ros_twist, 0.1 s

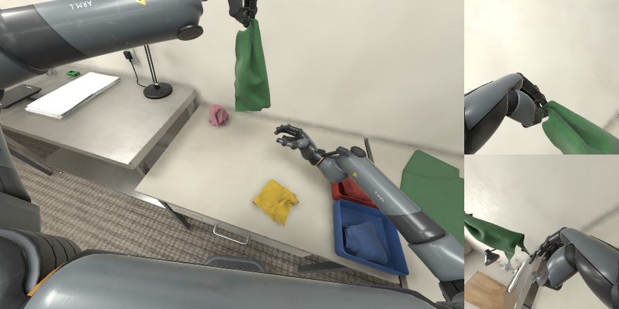R 549 -124 1009, 0 99 12, 100 1 0, 32, tips 17 23 123, 26 72 124, 6 72 125, -13 40 67. L 630 24 1319, 50 -28 -82, -71 41 -57, 0, tips 17 -42 122, 24 -57 125, 6 -58 125, -13 -51 121. Base. Head 6 52. Camera 125 8 1419, 61 6 -79, 10 -99 0

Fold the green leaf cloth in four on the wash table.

right_twist: {linear: {x: 0.000, y: 0.000, z: 0.000}, angular: {x: 0.00, y: 0.00, z: 0.00}}
right_gripper: {position: 0.032}
right_thumb: {thumb_x: 0.000, thumb_y: 0.000, thumb_z: 0.000}
right_index: {index_x: 0.000, index_y: 0.000, index_z: 0.000}
right_middle: {middle_x: 0.000, middle_y: 0.000, middle_z: 0.000}
right_ring: {ring_x: 0.000, ring_y: 0.000, ring_z: 0.000}
left_twist: {linear: {x: 0.000, y: 0.000, z: 0.000}, angular: {x: 0.00, y: 0.00, z: 0.00}}
left_gripper: {position: 0.000}
left_thumb: {thumb_x: 0.000, thumb_y: 0.000, thumb_z: 0.000}
left_index: {index_x: 0.000, index_y: 0.000, index_z: 0.000}
left_middle: {middle_x: 0.000, middle_y: 0.000, middle_z: 0.000}
left_ring: {ring_x: 0.000, ring_y: 0.000, ring_z: 0.000}
cmd_vel: {linear: {x: 0.000, y: 0.000}, angular: {z: 0.00}}
head: {pan: 0.00, tilt: 0.00}
